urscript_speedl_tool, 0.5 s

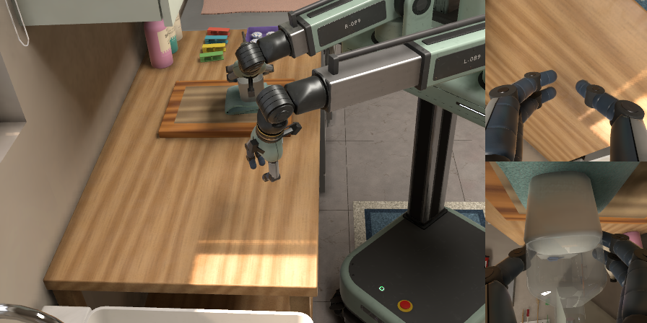R -64 931 1563, -6 65 76, -100 0 -7, 68, tips 0 -44 145, 12 42 146, -12 41 147. L -37 914 1106, -16 93 32, 43 36 -83, 23, tips 0 20 145, 12 -19 147, -12 -19 147. Camera 1051, -6 62 78, 100 9 0

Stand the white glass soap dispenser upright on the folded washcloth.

speedl(in_tool([-0.003, 0.000, 0.009, 0.00, 0.10, 0.00]), a=5) # right
rq_move(147) # right
set_thumb([0.000, 0.000, 0.000]) # right
set_index([0.000, 0.000, 0.000]) # right
set_middle([0.000, 0.000, 0.000]) # right
speedl(in_tool([0.000, 0.000, 0.000, 0.00, 0.00, 0.00]), a=5) # left
rq_move(209) # left
set_thumb([0.000, 0.000, 0.000]) # left
set_index([0.000, 0.000, 0.000]) # left
set_middle([0.000, 0.000, 0.000]) # left
